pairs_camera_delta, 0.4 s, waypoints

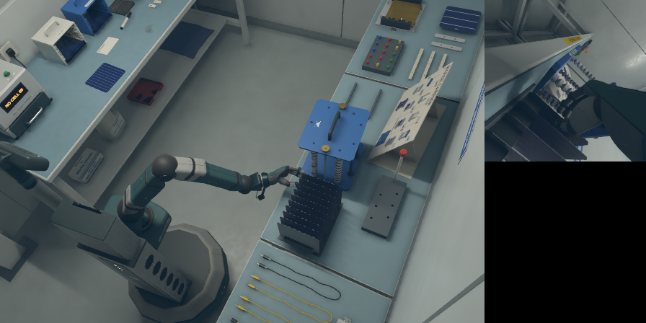R 244 81 1653, 87 33 -36, 47 -79 39, 10, tips 15 35 124, 24 59 126, 6 60 125. Base. Camera 1564, -16 -51 -85

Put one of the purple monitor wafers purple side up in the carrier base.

position x=+2 y=+1 z=-1 rotation rx=+0.1 ry=+0.1 rz=+0.2 grip=-9 thumb thumb_x=+0 thumb_y=+5 thumb_z=+0 index index_x=+0 index_y=-6 index_z=-1 middle middle_x=+0 middle_y=-4 middle_z=+0 | base forward=+0 left=+0 turn_left=+0.0
